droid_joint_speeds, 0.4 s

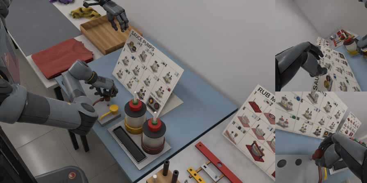R joints 49 11 -92 87 13 -88 115, 455 109 976, 0 1 -100, 96 -26 0, 36, tips 16 19 123, 26 72 124, 6 71 125, -13 42 57. L joints 48 84 -56 88 148 -47 -73, 599 313 1201, 18 -33 -93, -46 80 -37, 40, tips 16 -18 124, 26 -75 125, 6 -75 125, -13 -40 67. Torso joints 898. Base. Camera 293 -784 1967, 23 63 -74, 94 -35 0

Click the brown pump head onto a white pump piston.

[0.10, 0.18, 0.17, 0.42, 0.10, -0.27, -0.10, 0.78, 0.000, 0.000, 0.000, 0.000, 0.000, 0.000, 0.000, 0.000, 0.000, 0.000, 0.000, 0.000, 0.00, 0.00, 0.00, 0.00, 0.00, 0.00, 0.01, 0.58, 0.000, 0.000, 0.000, 0.000, 0.000, 0.000, 0.000, 0.000, 0.000, 0.000, 0.000, 0.000, -0.003, 0.000, 0.000, 0.000]
